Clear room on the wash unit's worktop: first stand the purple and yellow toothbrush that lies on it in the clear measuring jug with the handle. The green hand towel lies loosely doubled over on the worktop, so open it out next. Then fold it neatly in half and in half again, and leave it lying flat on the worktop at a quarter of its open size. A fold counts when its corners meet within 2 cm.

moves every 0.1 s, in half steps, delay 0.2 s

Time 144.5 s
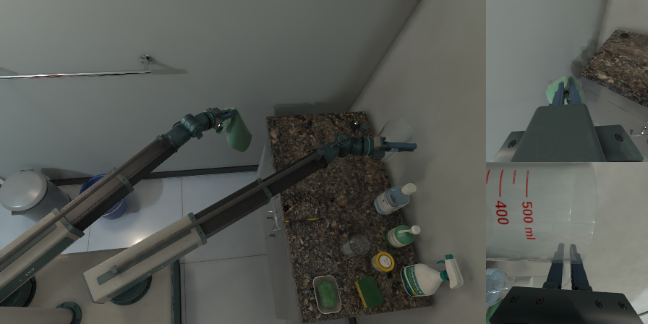C564 R665726378599487493487401496011e582733369 L506766437560551562572501431009e451733380

hold
hold
hold
hold
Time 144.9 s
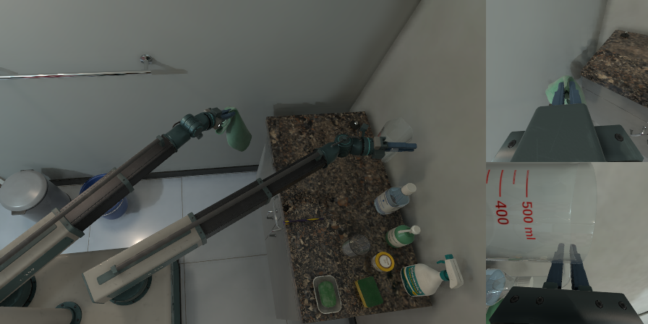C564 R665726378599487493487401496011e582733369 L506766437560551562572501431009e451733380

hold
hold
hold
hold
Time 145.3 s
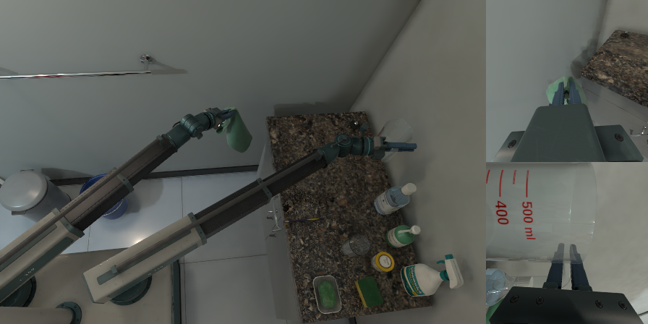C564 R665726378599487493487401496011e582733369 L506766437560551562572501431009e451733380

hold
hold
hold
hold
hold
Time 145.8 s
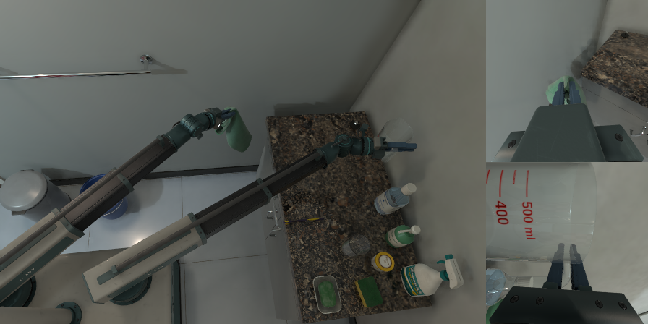C564 R665726378599487493487401496011e582733369 L506766437560551562572501431009e451733380

hold
hold
hold
hold
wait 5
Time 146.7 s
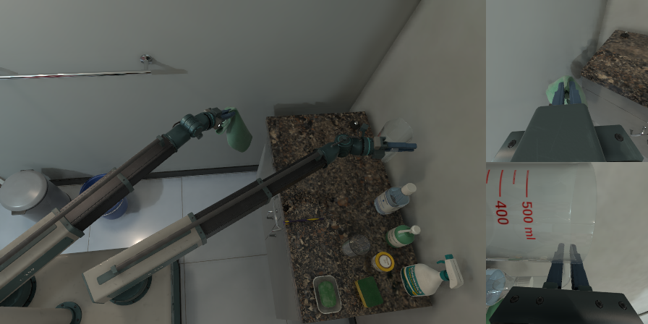C564 R665726378599487493487401496011e582733369 L506766437560551562572501431009e451733380

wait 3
R498498498 L498498498
R498506498e502514500 L498508498e502514500
R498518498e502526500 L498520498e502526500
R498530498e502536500 L498532500e502536502
R498540498e502542500 L498542500e504542502
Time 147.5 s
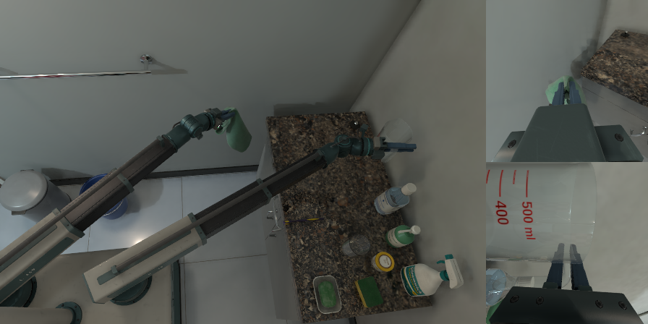C564 R665727378599487493486401496011e582734369 L506767437560551562572501431009e451734380

R498548498e500544500 L496550498e504544502
R496548496e500544500 L496548498e504544502
R496544496e500544498 L498546498e504544502
R498544498e502542500 L498544498e504542502
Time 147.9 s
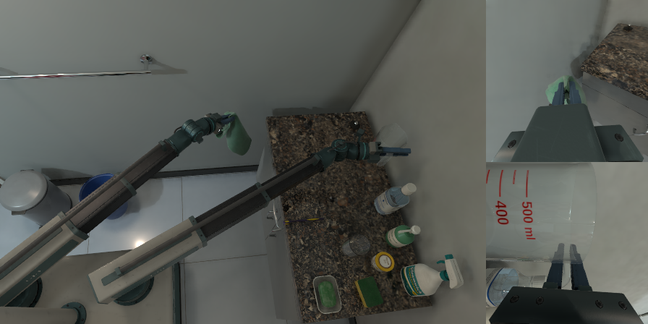C564 R665736378599488493487401496011e582743369 L506776437559552562572501431009e451743380

R498542498e504542500 L498542498e504542500
R498540498e502542500 L498542498e502542500
R498542498e502542500 L498544498e502542500
R498542498e502542500 L498544498e504542500
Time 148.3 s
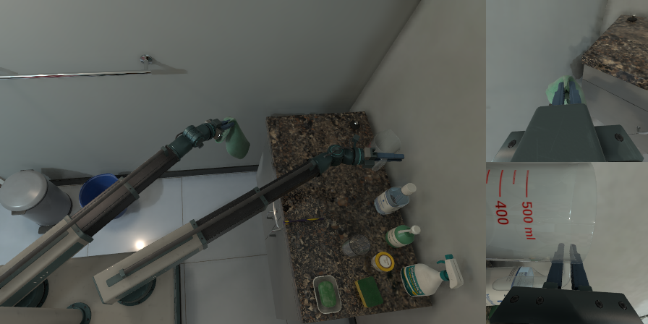C564 R665747378599488493488401496011e581753369 L506787437559552562572501431009e451753380

R498542498e502544500 L498544498e502544500
R498540498e502542500 L498542498e502542500
R498540498e502542500 L498542498e502542500
R498542498e502542500 L498542498e502542500
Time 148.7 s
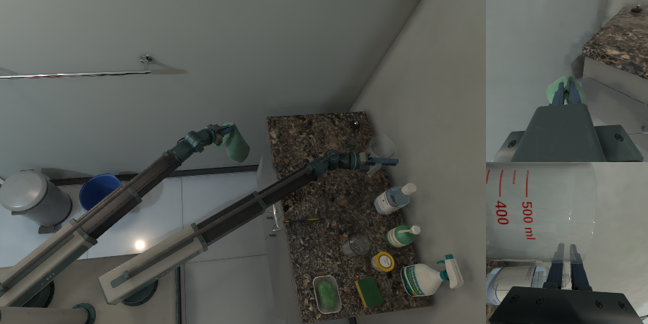C564 R665757378599488493488401496011e582763369 L506797437559552561572501431009e451763380

R498538498e502542500 L498540498e502542500
R498530498e502544498 L498532498e498544498
R498518496 L498518498
L498504498
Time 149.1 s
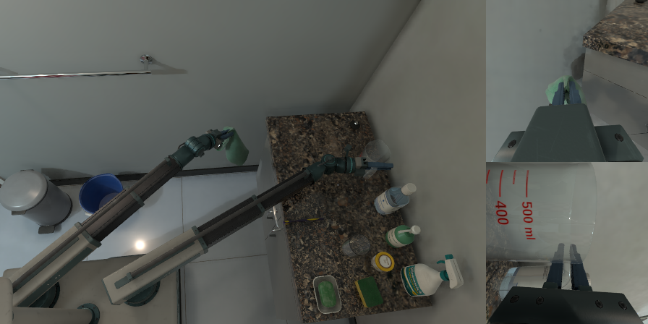C564 R665766378599488493488401496011e582773369 L506807437559552562572501431009e451773380

hold
hold
L498494500
hold
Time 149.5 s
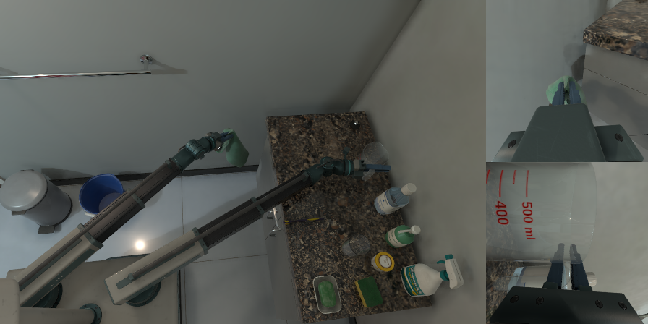C564 R665769378599487493486401496011e582777369 L506810437559551562572501431009e451777380

hold
hold
hold
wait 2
R498496498 L498496498
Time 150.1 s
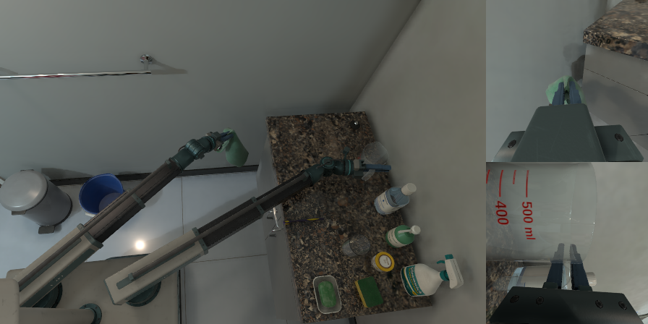C564 R665770378599487493487401496011e582777369 L506810437559551562572501431009e451777380

R498502498e502508500 L498502498e500508500
R498508498e502516500 L498508498e500516500
R498506498 L498508498
hold
R498496502
R498496502
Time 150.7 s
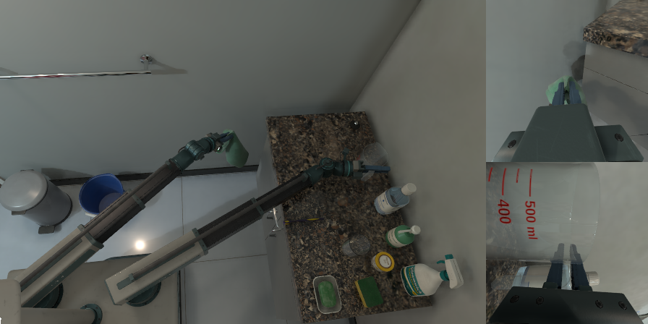C564 R665772378599487493487401495011e582779369 L506811437560551562572501431009e451779380

hold
hold
hold
hold
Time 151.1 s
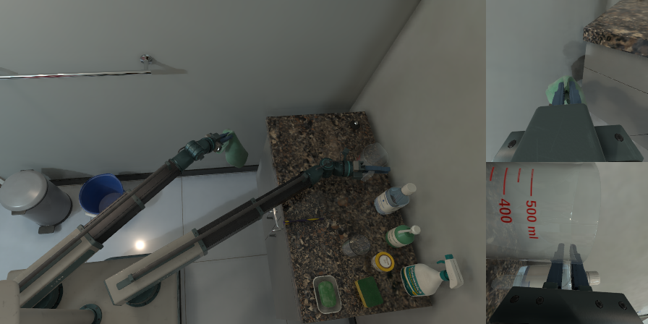C564 R665772377599488493488401495011e582779369 L506811437560551562572501431009e451779380

hold
R498494506496500496535
hold
hold
R499494508498498496500
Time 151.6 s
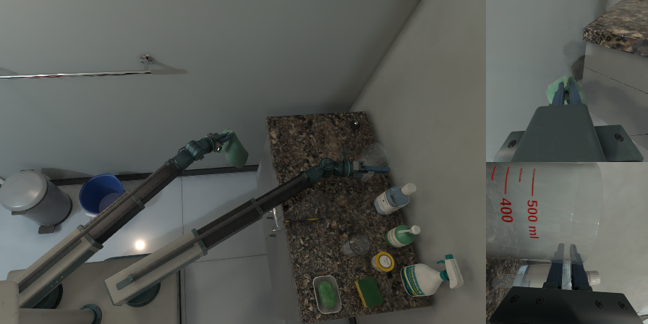C564 R665772377599488492488401495011e582779369 L506811437560551562572501431009e451779380

hold
hold
hold
L498494500
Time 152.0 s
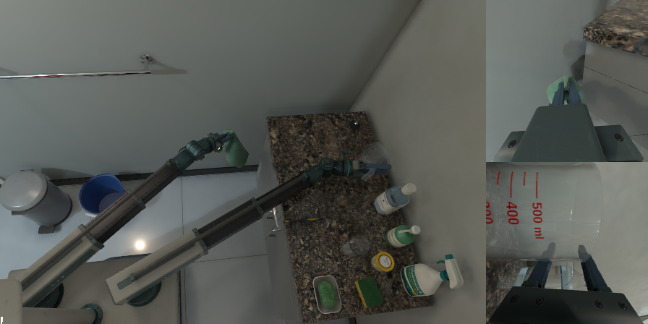C564 R665772379599487493487401496046e582779369 L506812437559551562572501431009e451779380

hold
hold
hold
hold
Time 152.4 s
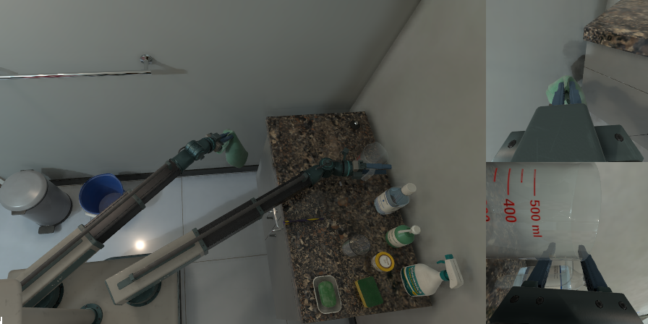C564 R665772378599487493487401496046e582779369 L506812437560551562572501431009e451779380

hold
L498496498
R498494500500500500500
hold
